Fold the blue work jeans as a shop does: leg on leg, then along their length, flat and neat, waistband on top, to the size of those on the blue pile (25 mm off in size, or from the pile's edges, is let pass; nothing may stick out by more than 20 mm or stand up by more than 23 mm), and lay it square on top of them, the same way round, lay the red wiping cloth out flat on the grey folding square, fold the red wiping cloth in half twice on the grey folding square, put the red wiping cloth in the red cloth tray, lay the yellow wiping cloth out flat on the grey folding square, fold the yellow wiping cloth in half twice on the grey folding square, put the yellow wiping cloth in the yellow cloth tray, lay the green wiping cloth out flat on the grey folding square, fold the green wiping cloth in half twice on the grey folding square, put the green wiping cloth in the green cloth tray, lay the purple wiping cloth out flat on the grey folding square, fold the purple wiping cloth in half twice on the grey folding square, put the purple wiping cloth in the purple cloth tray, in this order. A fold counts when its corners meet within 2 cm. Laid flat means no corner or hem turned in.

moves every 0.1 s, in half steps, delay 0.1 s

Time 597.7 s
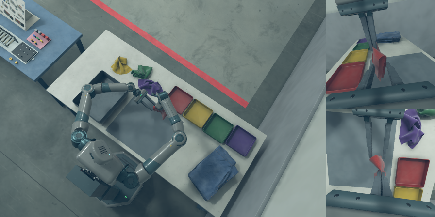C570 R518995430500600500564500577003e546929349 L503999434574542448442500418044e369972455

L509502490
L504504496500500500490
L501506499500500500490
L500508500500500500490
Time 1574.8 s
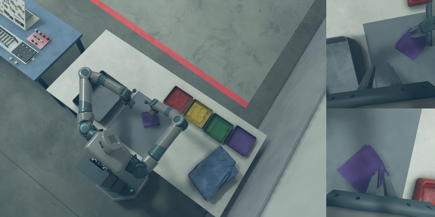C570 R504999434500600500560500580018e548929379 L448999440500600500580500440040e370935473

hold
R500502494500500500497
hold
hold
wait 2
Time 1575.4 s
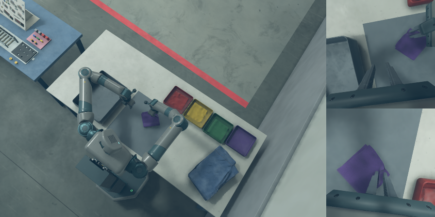C570 R504999434500600500560499580018e548929379 L448999440500600500580500440040e370935473

hold
hold
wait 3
R501502496500500500497
R501502496500500500509
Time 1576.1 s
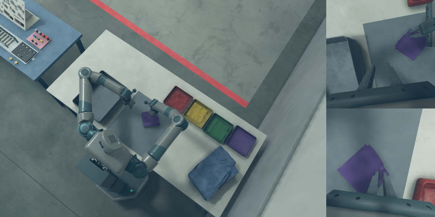C570 R504999434500600500560499580014e548929379 L448999440500600500580500440040e370935473

hold
hold
R501502496499500501497
R500502494
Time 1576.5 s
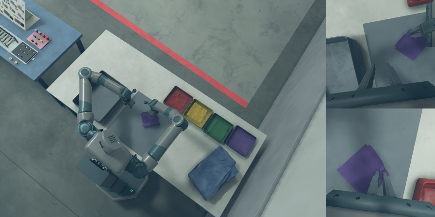C570 R504999434500600501560499580013e548929379 L448999440500600500580500440040e370935473

R498502493500500500497
R497502494500500500500
R497502494
R497502494
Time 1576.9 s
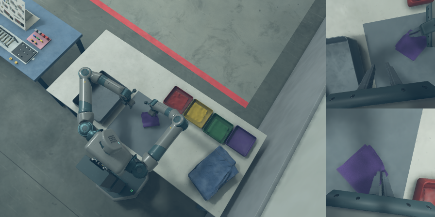C570 R504999433500600500560499580008e548929379 L448999440500600500580500440040e370935473

R497502494500500500497
R498502493
R498502493500500500506
hold
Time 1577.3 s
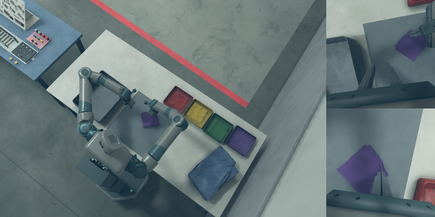C570 R503999433500600501560499580002e548929379 L448999440500600500580500440040e370935473

hold
hold
R498502496500500500497
hold
R498502496500500500505
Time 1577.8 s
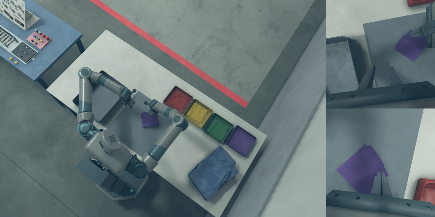C570 R503999433500600501560499580002e548929379 L448999440500600500580500440040e370935473

hold
R500502494499500501495
hold
hold
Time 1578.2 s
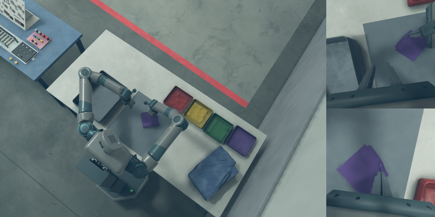C570 R503999433500600500560499580002e548929379 L448999440500600500580500440040e370935473

hold
R500500497
hold
hold
R498502496
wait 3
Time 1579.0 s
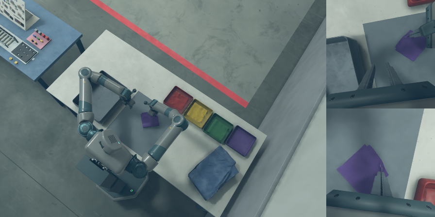C570 R503999433500600500560500580002e548929379 L448999440500600500580500440040e370935473

R501502496500500500515
R501502496500500500505
hold
hold
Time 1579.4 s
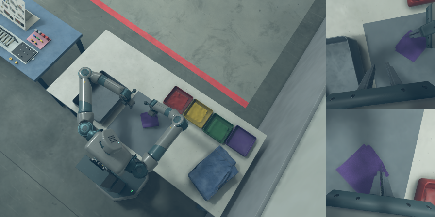C570 R503999432500600500560500580004e548929379 L448999440500600500580500440040e370935473

R501502496500500500497
hold
R500502497500500500507
hold
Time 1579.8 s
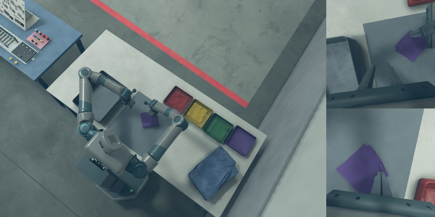C570 R503999432500600500560500580002e548929379 L448999440500600500580500440040e370935473

R501502499
R503502500
R503502500500500500506
R503502503
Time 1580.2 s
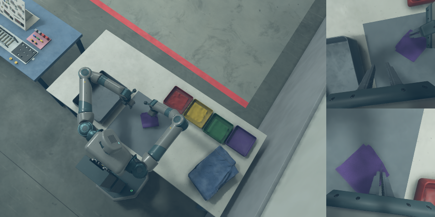C570 R503999433500600500560500580014e548929379 L448999440500600500580500440040e370935473

R503502503500500500504
R503502503
R504502501500500500503
R504502501
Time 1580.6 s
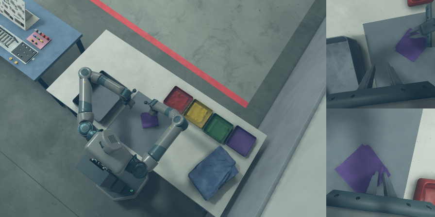C570 R503999433500600500560500580021e548929379 L448999440500600500580500440040e370935473

R506502503500500500504
R506502503
R506502503500500500503
R506502503
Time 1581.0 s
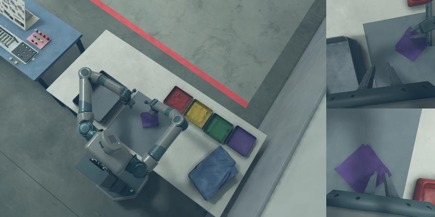C570 R504999434500600500560500580027e548930379 L448999440500600500580500440040e370935473

R504502501500500500504
R504502501
R504502501500500500503
R503502503
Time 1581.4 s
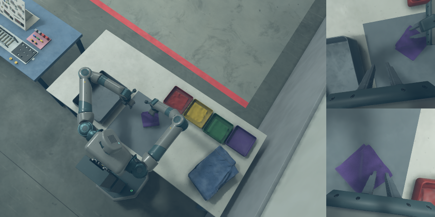C570 R504999435500600500560500580034e548930379 L448999440500600500580500440040e370935473

R503502503500500500503
R503502503
hold
R503502500
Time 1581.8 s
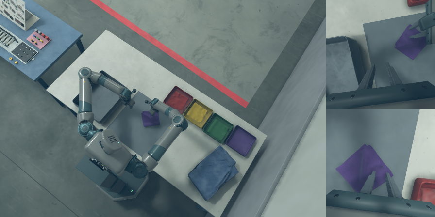C570 R505999435500600500560500580037e548930379 L448999440500600500580500440040e370935473

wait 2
R501498499
R501494499
R501488499
R501484499500500500505
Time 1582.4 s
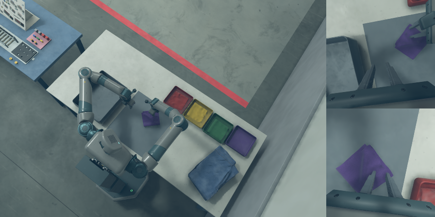C570 R505999436500600500560500580037e548930379 L448999440500600500580500440040e370935473

R503480500e499488499
R506478503
R510474509499500501500
R515474516
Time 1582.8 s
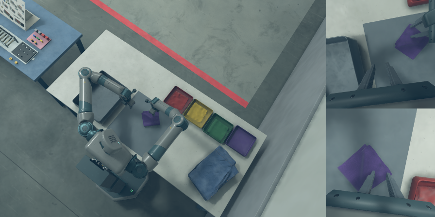C570 R506999436500600500560500580042e548928379 L448999440500600500580500440040e370936473

R518472522497500503500
R521476525497500503503
R517478523497500503500
R514484518
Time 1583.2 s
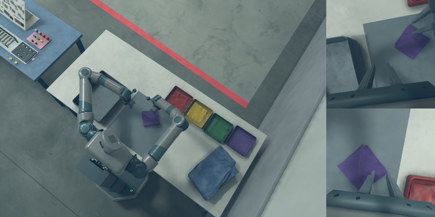C570 R508999440499600499560502580045e548928378 L448999440500600500580500440040e370936473

R508490510499500501500
R504494504
hold
hold
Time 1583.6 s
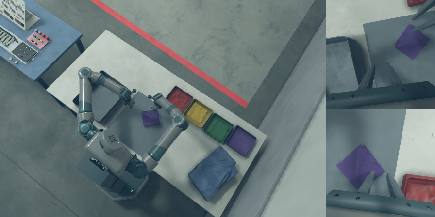C570 R510999442498600498560503580045e548928379 L448999440500600500580500440040e370936473

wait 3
R501502499
R503508500500500500503
R504516501
R504522501499500501494
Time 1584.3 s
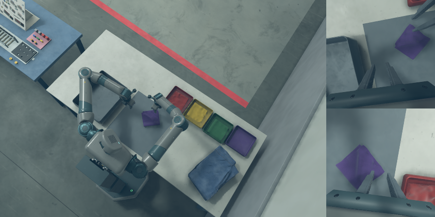C570 R510999442498600498560503580048e548929379 L448999440500600500580500440040e370936473

R504526501e492520509
R504526501
R501522499
R500518500
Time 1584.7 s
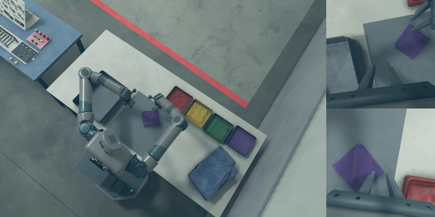C570 R510999443497600497560504580042e548932380 L448999440500600500580500440040e370936473

R500514500
R500512500
R500508497
R498508496
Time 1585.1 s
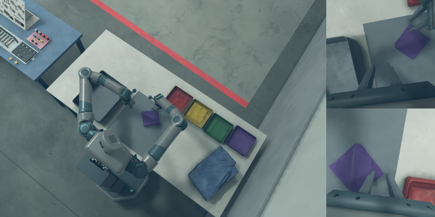C570 R510999443497600497560504580042e547933380 L448999440500600500580500440040e370936473

R498506496
R498508496
R500506497
R500506497
hold
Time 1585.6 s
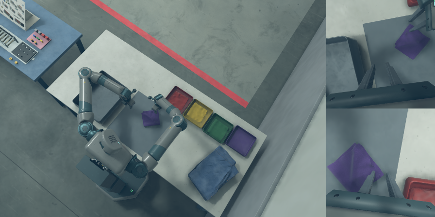C570 R510999443497600497560504580042e547934380 L448999440500600500580500440040e370936473

R501506496
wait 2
R500506497500500500496
R498506496500500500493
hold
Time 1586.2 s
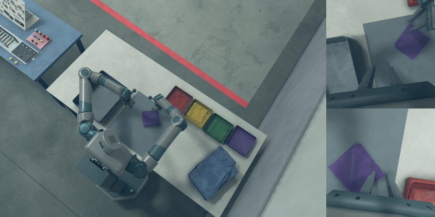C570 R510999443497600497560505580035e547935380 L448999440500600500580500440040e370936473

R498506493
R498506493500500500500
R497506492500500500495
hold
R495506493499500499497
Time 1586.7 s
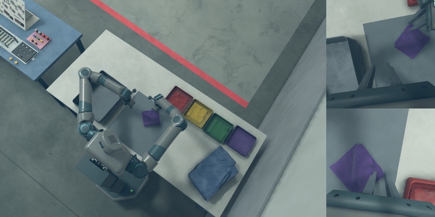C570 R510999442497600496560505580030e547935380 L448999440500600500580500440040e370936473

hold
R498506493499500501497
R498506493499500501500
R498506493
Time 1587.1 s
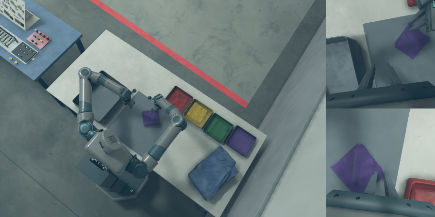C570 R509999442497600495560506580024e547935381 L448999440500600500580500440040e370936473

R498506493
R497506492499500501497
hold
hold
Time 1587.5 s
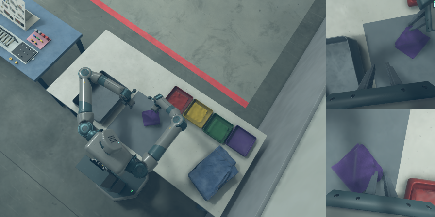C570 R509999442496600495560507580021e547935380 L448999440500600500580500440040e370936473

hold
R498506493
R498506493500500500497
hold
R500506494
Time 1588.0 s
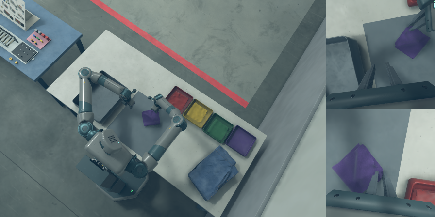C570 R509999441496600495560507580018e547935380 L448999440500600500580500440040e370936473

R500506494499500501500
hold
hold
hold
hold
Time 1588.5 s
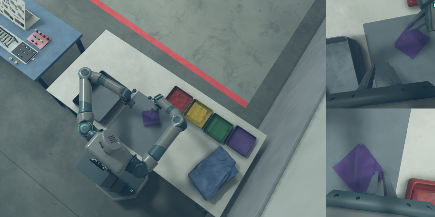C570 R509999441495600494560508580018e547935380 L448999440500600500580500440040e370936473

R500506494499500499497
R498506493499500499496
R498506493497500500500
R500506492499500501497
hold
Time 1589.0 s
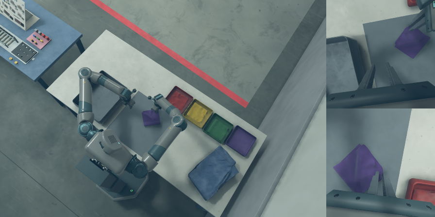C570 R509999441495600494560508580014e547936380 L448999440500600500580500440040e370936473

R501508493499500501500
hold
hold
hold
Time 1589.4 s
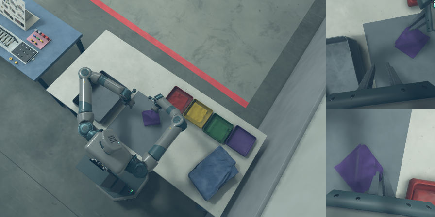C570 R509999441494600493560509580011e547936380 L448999440500600500580500440040e370936473

R501506496500500500505
R503506497500500500509
R503506500501500499500
R504506501501500499503
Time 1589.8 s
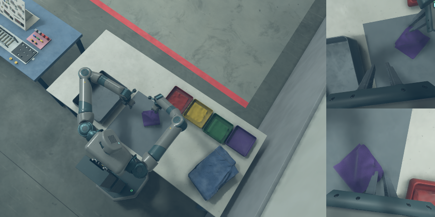C570 R509999441494600493560509580020e547936380 L448999440500600500580500440040e370936473

R506506503
R506506503501500499504
R506506503503500497500
R506506503503500497504
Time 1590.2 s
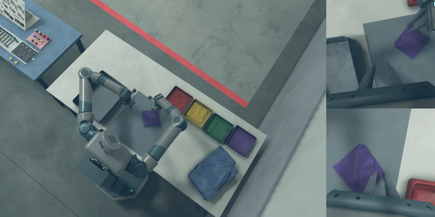C570 R509999441495600494560508580026e547936380 L448999440500600500580500440040e370936473

hold
R504508501
hold
hold
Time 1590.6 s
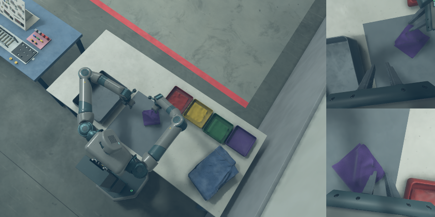C570 R510999442496600495560507580030e547936380 L448999440500600500580500440040e370936473

hold
R503506497504500496500
R503504497508500494500
R501502496515500489500
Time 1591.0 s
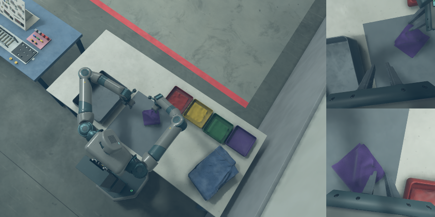C570 R510999443497600496560505580030e547936380 L448999440500600500580500440040e370936473

R501500496518500486505
R500498494518500486500
R500500497515500489505
R501500499
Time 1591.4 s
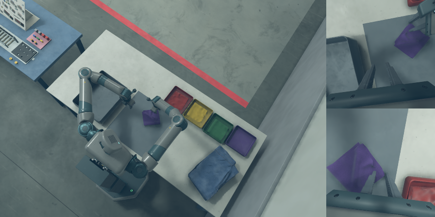C570 R510999443503600504560495580037e547932380 L448999440500600500580500440040e370936473

R504502501506500497505
R504502504501500499500
R506502505501500499505
R506502505
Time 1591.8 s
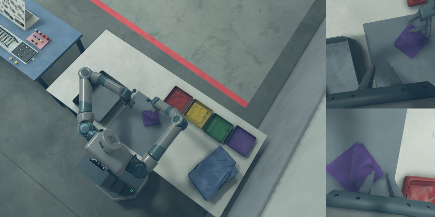C570 R510999443505600507560491580047e547930380 L448999440500600500580500440040e370936473

R506502503
hold
hold
hold
